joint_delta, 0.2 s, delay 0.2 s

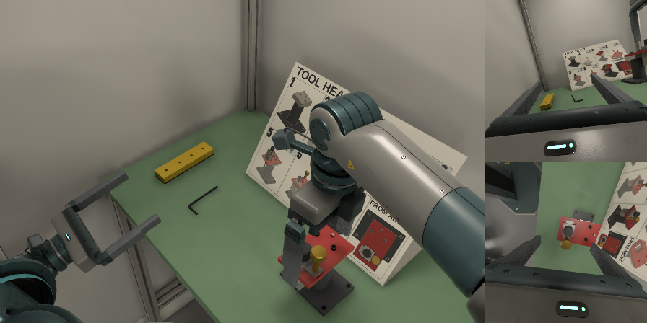R joints 101 61 -93 127 -81 92 164, 467 -308 195, -1 0 -100, 99 -14 -1, 128. L joints -35 2 -17 132 -38 6 25, 421 86 99, 93 -28 23, -27 -96 -10, 128. Torso joints 717. Base. Camera 58 -461 788, 58 44 -69, 60 -80 0

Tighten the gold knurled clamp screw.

R529501520503539527507501 B500500500
